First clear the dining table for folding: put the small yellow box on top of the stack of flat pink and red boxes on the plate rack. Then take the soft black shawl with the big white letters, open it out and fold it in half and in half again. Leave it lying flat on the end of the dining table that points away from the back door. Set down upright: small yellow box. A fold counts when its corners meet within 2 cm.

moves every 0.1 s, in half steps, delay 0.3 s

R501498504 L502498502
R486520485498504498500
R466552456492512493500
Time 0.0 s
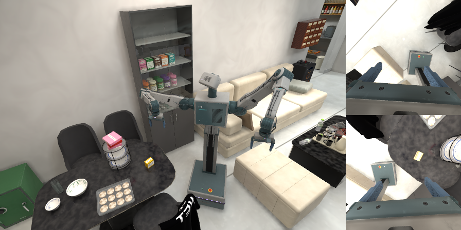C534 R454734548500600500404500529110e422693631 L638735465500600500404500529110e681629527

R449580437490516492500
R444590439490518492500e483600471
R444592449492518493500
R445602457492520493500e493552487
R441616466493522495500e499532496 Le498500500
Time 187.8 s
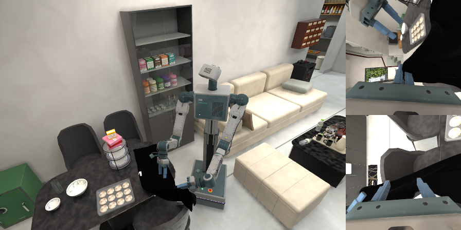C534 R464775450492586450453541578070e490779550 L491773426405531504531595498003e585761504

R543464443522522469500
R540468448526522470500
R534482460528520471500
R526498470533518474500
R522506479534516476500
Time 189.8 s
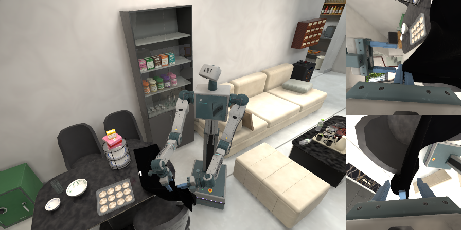C534 R481772428530595499505500600070e491741514 L491773426405531504531595498003e585761504

R526550509
R524546507
R518532506
hold
hold
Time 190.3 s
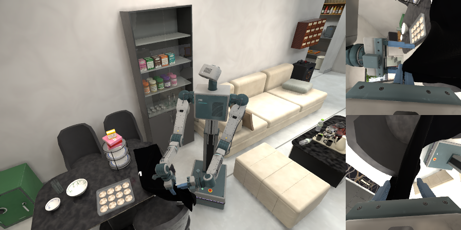C534 R486782429530595499505500600070e495747516 L491773426405531504531595498003e585761504

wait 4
R503496503
hold
hold
R503496505504514499500
R504494507508528498496
R504494509512538499500
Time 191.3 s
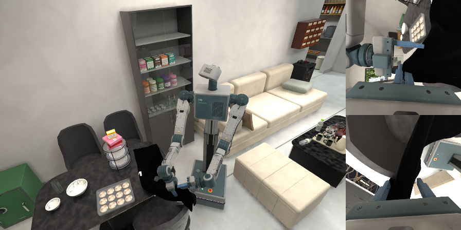C534 R488788429530595498505500600070e496749517 L491773425405531504531595498003e585761504

R504494509512540499494
R504496509512538499500
R504496507512538499500
R504494507512538499500
R504494507514540499496
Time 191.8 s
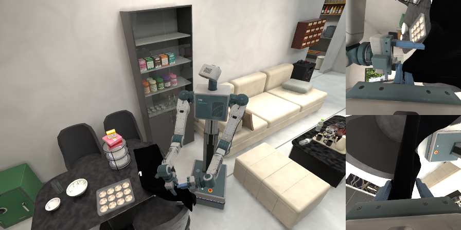C534 R489787431531595498526493596064e496751518 L491773426405531504531595498003e585761504

R504494509514540499500
R504496509512538499500
R504496507508526500500
hold
hold
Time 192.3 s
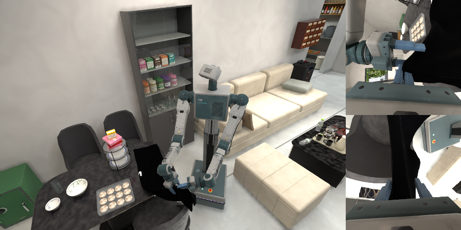C534 R489787432531595499553484583060e496752519 L491773425405531504531595498003e585761504

R502496502500500500485
hold
hold
hold
hold
hold
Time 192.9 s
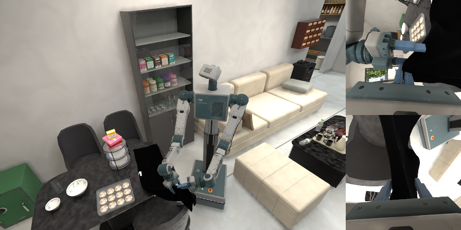C534 R489787432531595499560482578060e497752519 L491773425405531504531595498003e585761504

R501496504500500500485
hold
R503498503500500500485
hold
hold
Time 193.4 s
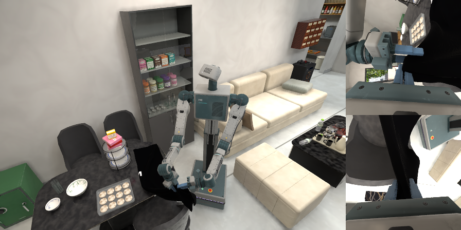C534 R489787432531595499560482578030e497752519 L491773426405531504531595498003e585761504

hold
R503496503498500500492
R503496503498500500492
R501498504500500500500
hold
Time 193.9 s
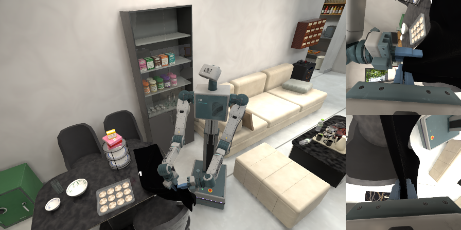C534 R489787432531595499560482578007e497752519 L491773426405531505531595498003e585761504

hold
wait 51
L503498503500500500510
L505500503500500500517
L505504503
L506504501498500500500
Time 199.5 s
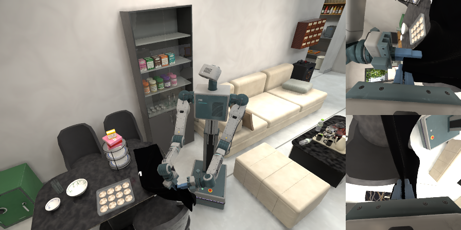C534 R489787432531595498560482578007e496752519 L491773426405531505531595498003e585761504

hold
L509498502
L531488501
L558480502
L580474499
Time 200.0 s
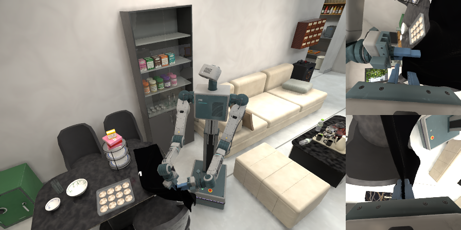C534 R489787432531595499560482578007e496752519 L491774425405531504531595498020e586761504

L588472499502500500506
L593480502506500501500
L596496510513500501519
R502496502 L603518520525498503500
L608536527536496504515
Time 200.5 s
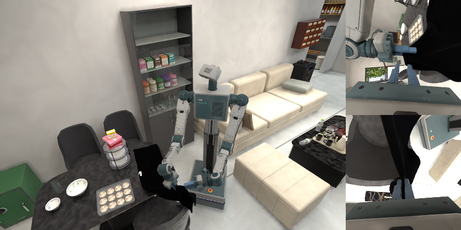C534 R489787432531595499560482578007e496752519 L505770425405531504531595498020e592766505

L614548532542494505500
R503494505498500500500 L616552534544494505514
R511486522492496500500 L616552536544494503500
R520478543484492500500 L614552536544494503514
R527474558479488498500 L607554538544494503500
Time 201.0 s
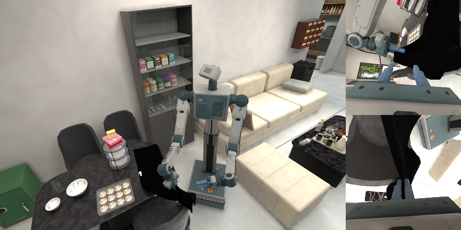C534 R489787432531595499560482578007e496752519 L528777429404528508529594521062e607776510

R530472563477488499500 L595556541544494505503
R530470563477488499500 L578558546544496503500
R528474561477488499500 L562564550543498501500
R525478560479488496500 L547568553545498498500
R522486561479488496500 L535572558545498498506
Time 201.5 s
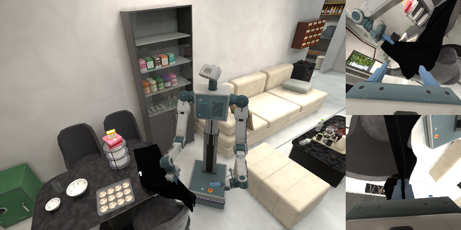C534 R493783442531594488555492583007e499764528 L551789437403522511524582552083e627785518

R522490561481490498500 L526572562545498498500
R520496561483490498500 L522574563545498498500
R518500562485492499500 L522574563545498498500
R515506560485490499500 L524574560545500498505
R513508561484492500500 L524572560545500498500
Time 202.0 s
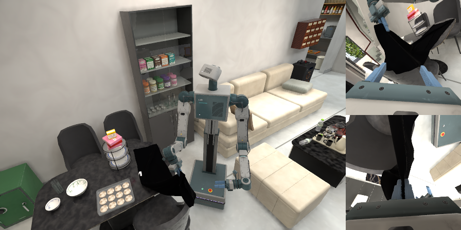C534 R499779454534591476548505588007e502776541 L560805449403517516523560577089e636789527

R513510559483492498500 L522574561544500496503
R515508560483492498500 L522572561546498496500
R515508560485490497500 L522574563546498496503
R515508560485490499500 L524572560545498498500
R514508556485492499500 L521568559543498499500
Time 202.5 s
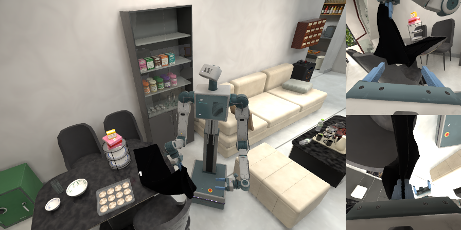C534 R502781467536587467543516589007e503785555 L565821462403512520523530592097e639792536

R511504541489494498500 L515546540529500500500
L507522521514500499500
hold
L500500500
hold
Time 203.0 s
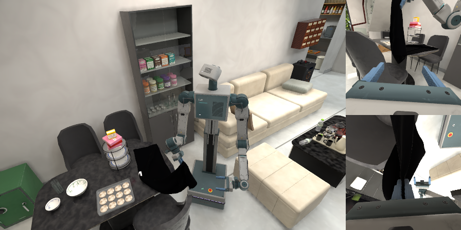C534 R504783478539583461538524589007e503791570 L569835474403507522522501598100e640794542

hold
hold
L499498504
hold
R500498502
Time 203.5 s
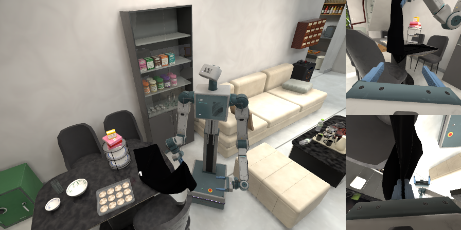C534 R504783478540583461538524589007e502791571 L569836473403507522522501597100e640794542

hold
hold
hold
R500496502498500500500
hold
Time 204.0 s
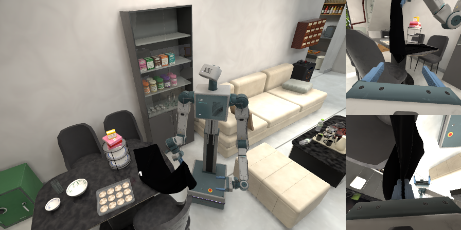C534 R504784478540583461538524589007e502791571 L569836474403507522522501597100e640794542

hold
hold
hold
hold
hold
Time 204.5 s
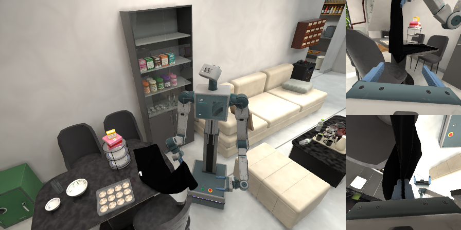C534 R504783478540583460538525589007e502791571 L569836474403507522522501597100e640794542

hold
hold
hold
hold
hold
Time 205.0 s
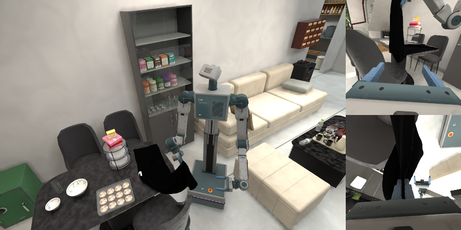C534 R504783478540583460538525589007e502791571 L569836474403507522522501597100e640794542

hold
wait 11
L494496501
L467496497500502500500
L433494492500504500503
L409494487500506500500
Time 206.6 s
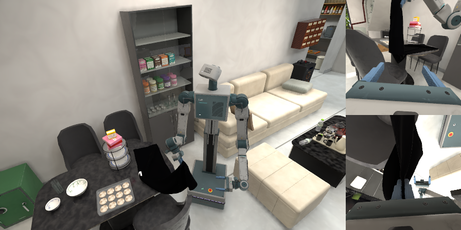C534 R504783478540583460538525589007e502791571 L569836474403507522522501597100e640794542

R498498502 L400494485500506500504
L401494487500508500500
L403494489
L412494493500506498500
L421494497500504498500
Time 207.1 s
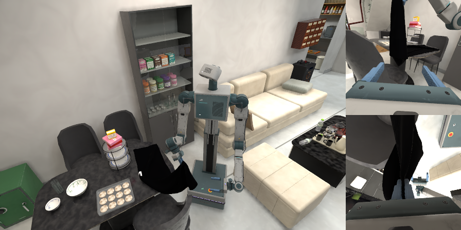C534 R504783478539583460538525589007e502791571 L558836472403507525525501597100e630792537

L435494504
L442496509
L450498513
L452498515
L454498514
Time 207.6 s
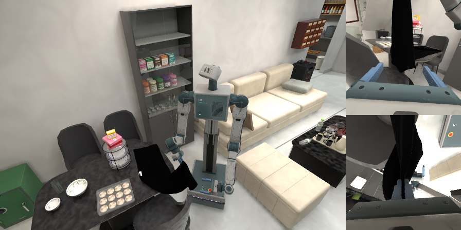C534 R504784478540583460538525589007e502791571 L536835470405507529529500596104e616789529

L452496513
L452496513
L456496512
L469496509
L487498507
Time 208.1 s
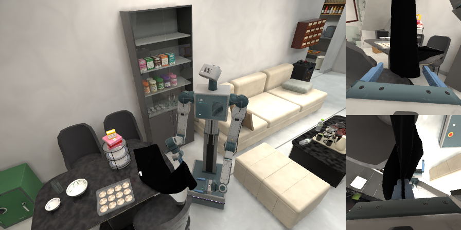C534 R504783479540583460538525589007e502791571 L525835472405507529529501596104e609787529

hold
hold
hold
hold
hold
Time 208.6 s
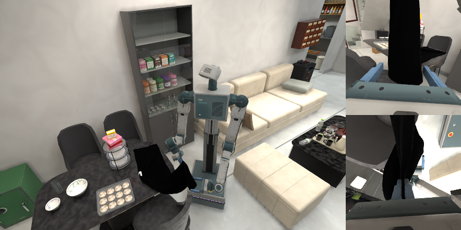C534 R504784478540583460538525589007e502791571 L519835473405507529529500596104e605786529

hold
hold
hold
hold
L501496504500500500480
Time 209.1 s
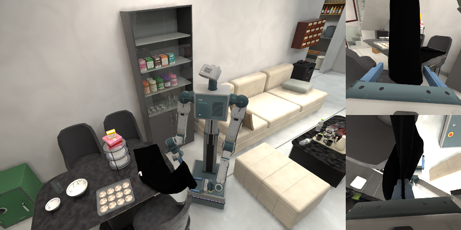C534 R504784478540583460538525589007e502791571 L519835473405507529529500596104e605786529

L499498506500500500460
L499498506500500500460
L500498508500500500460
L500498508500500500460
L500498508500500500490
L500498508500500500490
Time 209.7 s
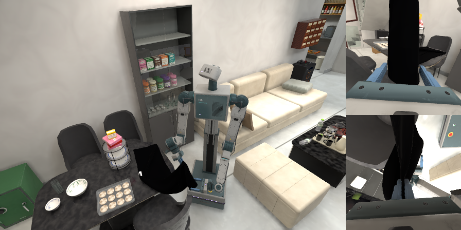C534 R504784479540583460538525589007e502791571 L519835474405507529529500596074e605786529

L499498506500500500490
L499498506498500500490
L501498506498500500490
L501498506500500500490
L501498504500500500490
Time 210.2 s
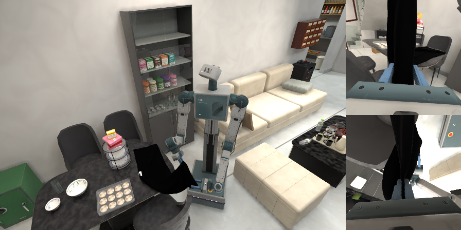C534 R504784479540583460538525589007e502791571 L518835475405507529529500596038e605786531

L500496502500500502490
L502496502
L502496502500500500490
L502498502500500500490
L502498502500500500490
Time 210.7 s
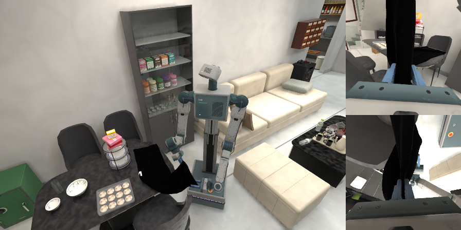C534 R504783479540583460538525589007e502791571 L518835476405507529529501596032e605787531

L502496502500500500490
L502496502500500500490
hold
L500498502500500500491
L500498502500500500491
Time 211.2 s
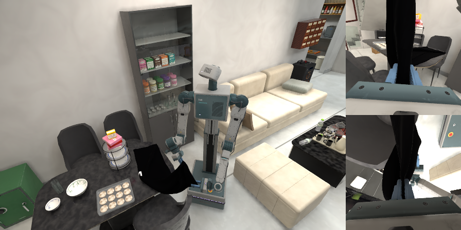C534 R504784479540583460538525589007e502791571 L518835476405507529529500596028e605787531

L500498502500500500494
L502496502500500500494
L502496502500500500494
hold
L502498502500500500495
L502498502500500500495
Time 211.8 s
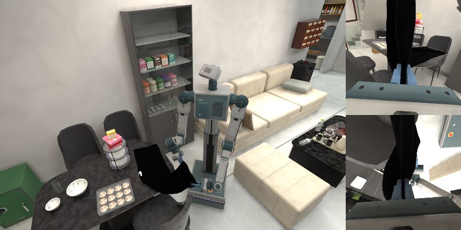C534 R504784478540583460538525589007e502791571 L518835476405507529529500596011e605787531

L502496502500500500495
L502496502500500500495
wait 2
R484498481500504500500 L497486497
R465498463500506500500 L492472493
R451498445498510500500 L489462488
R446496442498510500500 L489462488
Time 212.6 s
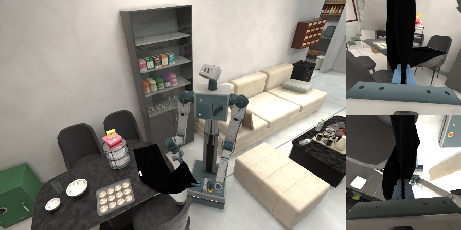C534 R504784478540583460538525589007e502791571 L518835476405507529529500596009e605787532

R446496442498510498500 L489460486
R449496444498510500500 L489460488
R449496446498510500500 L489460488
R449496446498510500500 L489460488
R447498446498510500500 L489460486
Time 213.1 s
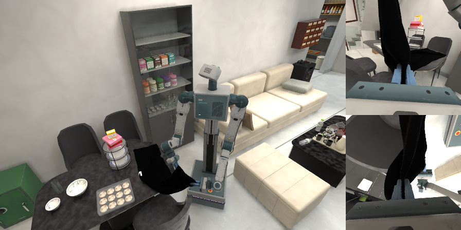C534 R493784466537582458544525587007e495787564 L516828473405508529529500596009e604787532

R447500444496510501500 L489460486
R447502444496510501500 L488464484
R445504447498510500500 L486466485
R446504448498510500500 L486468483
R446506448498510500500 L484468481
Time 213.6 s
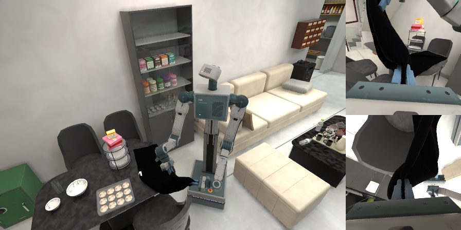C534 R482784454534582454550525583007e487781557 L513820470405508529529500596009e602786532

R446506448498510500500 L483470479
R443504447498510500500 L483472479
R443504447496510501500 L483474479
R441502447497510503500 L485474479498500502500
R439502446497510503500 L487476480
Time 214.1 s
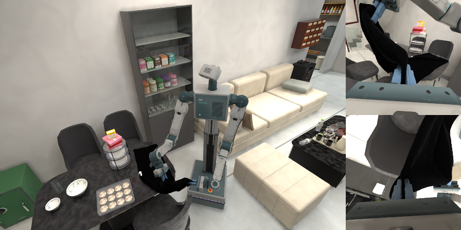C534 R470787442532582452555525579007e482775549 L508814465405508529529500596009e599783528

R439498448497512503500 L490478482
R455496463 L498486490
hold
R484488493
R487484497
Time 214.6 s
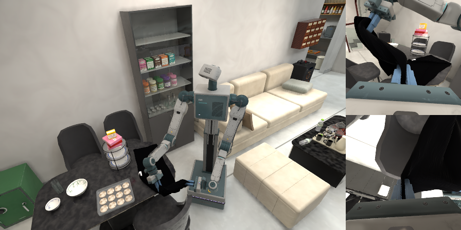C534 R459789431531581450560524576008e477766540 L502808459404508529529500596010e595779522

hold
hold
hold
R508490488 L521502493
R529492483 L525496482
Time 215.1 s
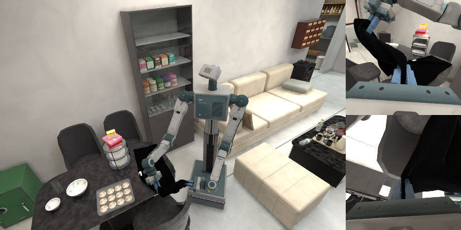C534 R458790430530581450560524576008e476764539 L502807459404508528528499596010e594778521

R548492477 L527492474
R554496478 L527490472
R554498474 L520488471
R547500473 L516486470
R538500469 L514484468
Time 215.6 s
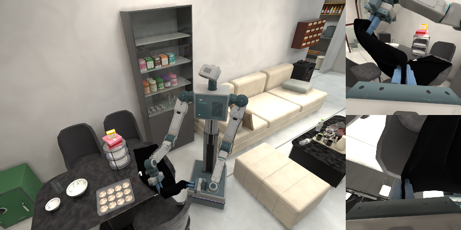C534 R463790427529581449561525575007e480765538 L504807455404507529529500596009e595777518

R532502466 L511486467
R527502463 L511484467
R525502464 L510484469
R519500475 L510488479
hold
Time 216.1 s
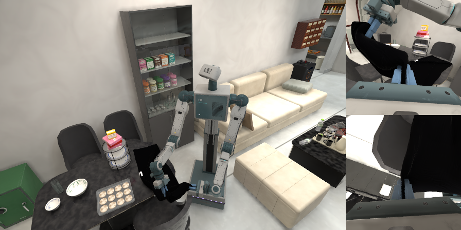C534 R472790420528581448561527574007e487764533 L506805448405507529529501596009e597773511

R504496501
hold
hold
hold
hold
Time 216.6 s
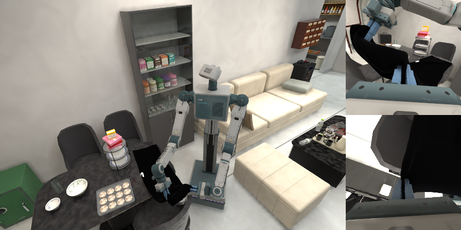C534 R474791416528581448561527574007e489762529 L507803444405507529529501596009e597770506

hold
hold
hold
hold
hold
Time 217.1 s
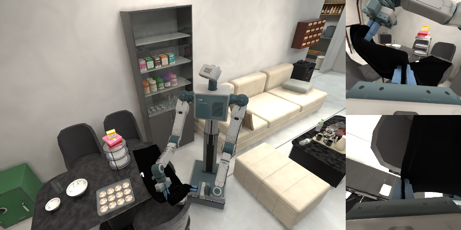C534 R474791416528581448561527574007e489762529 L507803444405507529529501596009e597770506

hold
R495496522 L495470513500504502500
R487496542 L489446523501510504500
R480496560 L482426531501514504500
R477496562 L481422533501516506500
R479496562 L481420533501516506500
R478498560 L482422529501516506500
R480498558 L485424524501514506500
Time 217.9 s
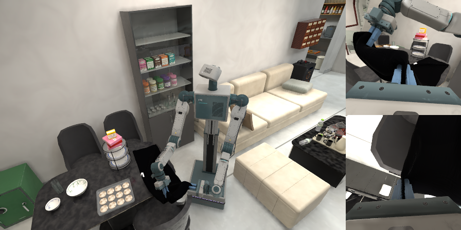C534 R472791421527581448561527574007e487765534 L506797447406506533533500594009e596771509

R481496555 L484426520503514505500
R483494553498498502500 L483426518503514505500
R483492551497498503500 L485428514503514505500
R484492549495498505500 L486428509501512504500
R485490544495498505500 L485428507501512504500
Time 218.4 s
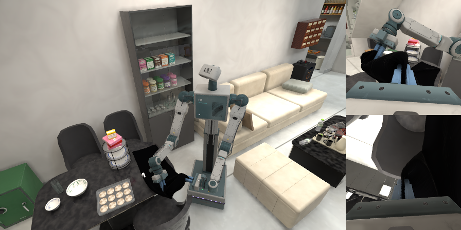C534 R467791434528581448561527574007e483772544 L501781452409502542542501591009e591770510

R485490542495498505500 L485428505501512504500
R485492542495498505500 L487428505503512505500
R483492543495498505500 L489428505501512506500
R484496540495498507500 L489430505502512508500
R488498529 L495444505
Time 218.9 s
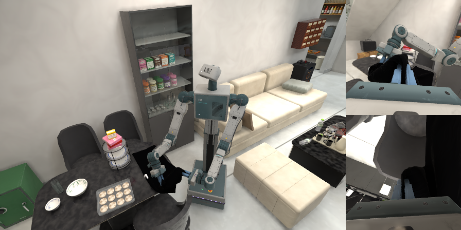C534 R463789444526580446560531574007e478776554 L496766454413500550550500587009e586765507

hold
hold
hold
hold
hold
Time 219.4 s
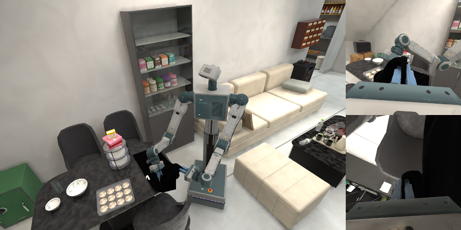C534 R461787451526578443558535574007e474778562 L493756455417500556556499583010e583759504

hold
hold
hold
R495512503
hold
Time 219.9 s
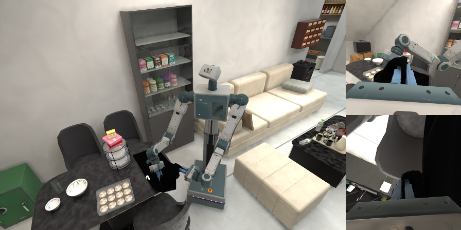C534 R461787451526578443558535574007e474778562 L493756455417499556556499583010e583759504

hold
L515512503499498506500
L520544508497496505500
L527570510497494503500
L527580512496494501500
L525584513498494498500
L524586515498492498500
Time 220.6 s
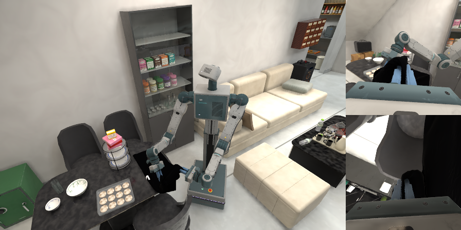C534 R460788451526578443558535574007e474778562 L494761456416500554554500584009e584761505

L522588516497492497500
L519584514497492495510
L515556511497494497508
L510528506
L505504503
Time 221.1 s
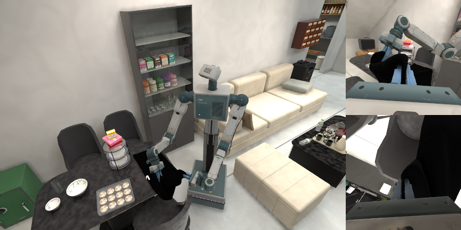C534 R460789451524579444558535574006e474778562 L499780458413502550550500587009e588768510

hold
L502496502500500500497
hold
hold
L503496503500500500518
